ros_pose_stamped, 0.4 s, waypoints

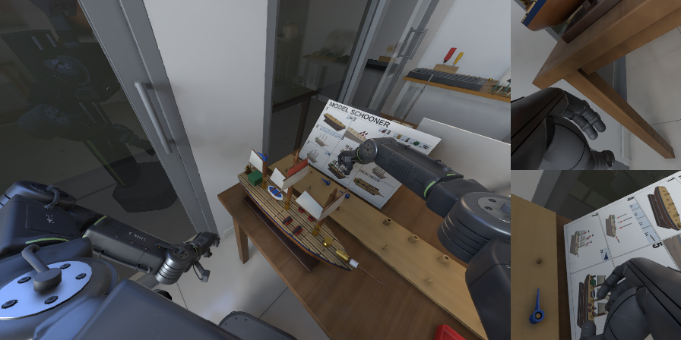R 730 -122 833, 0 0 -100, 93 38 0, 17, tips 14 18 91, 14 60 92, 5 36 62, -8 34 56, -18 32 50. L 305 262 682, 9 0 -100, -100 0 -9, 21, tips 13 -23 105, 19 -57 105, 5 -56 105, -8 -34 55, -18 -32 50. Base. Camera 130 30 1316, 67 26 -69, 35 -94 0
right_pose: {position: {x: 0.7300, y: -0.1219, z: 0.8325}, orientation: {x: -0.558, y: -0.830, z: 0.000, w: 0.002}}
right_gripper: {position: 0.0175}
right_thumb: {thumb_x: 0.0137, thumb_y: 0.0182, thumb_z: 0.0908}
right_index: {index_x: 0.0137, index_y: 0.0603, index_z: 0.0921}
right_middle: {middle_x: 0.0051, middle_y: 0.0363, middle_z: 0.0623}
right_ring: {ring_x: -0.0082, ring_y: 0.0338, ring_z: 0.0557}
right_little: {little_x: -0.0176, little_y: 0.0324, little_z: 0.0498}
left_pose: {position: {x: 0.3050, y: 0.2619, z: 0.6823}, orientation: {x: -0.705, y: 0.708, z: -0.030, w: 0.030}}
left_gripper: {position: 0.0211}
left_thumb: {thumb_x: 0.0127, thumb_y: -0.0227, thumb_z: 0.1045}
left_index: {index_x: 0.0194, index_y: -0.0565, index_z: 0.1049}
left_middle: {middle_x: 0.0051, middle_y: -0.0561, middle_z: 0.1049}
left_ring: {ring_x: -0.0082, ring_y: -0.0338, ring_z: 0.0554}
left_little: {little_x: -0.0175, little_y: -0.0325, little_z: 0.0498}
base: {forward: 0.0000, left: 0.0000, turn_left: 0.000}

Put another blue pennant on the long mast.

right_pose: {position: {x: 0.7334, y: -0.1058, z: 0.7951}, orientation: {x: -0.559, y: -0.829, z: 0.000, w: 0.001}}
right_gripper: {position: 0.0174}
right_thumb: {thumb_x: 0.0132, thumb_y: 0.0182, thumb_z: 0.0908}
right_index: {index_x: 0.0135, index_y: 0.0604, index_z: 0.0921}
right_middle: {middle_x: 0.0052, middle_y: 0.0366, middle_z: 0.0617}
right_ring: {ring_x: -0.0082, ring_y: 0.0337, ring_z: 0.0552}
right_little: {little_x: -0.0174, little_y: 0.0324, little_z: 0.0499}
left_pose: {position: {x: 0.3050, y: 0.2621, z: 0.6822}, orientation: {x: -0.705, y: 0.708, z: -0.030, w: 0.030}}
left_thumb: {thumb_x: 0.0121, thumb_y: -0.0228, thumb_z: 0.1043}
left_middle: {middle_x: 0.0047, middle_y: -0.0559, middle_z: 0.1049}
left_ring: {ring_x: -0.0082, ring_y: -0.0339, ring_z: 0.0555}
left_little: {little_x: -0.0173, little_y: -0.0324, little_z: 0.0498}
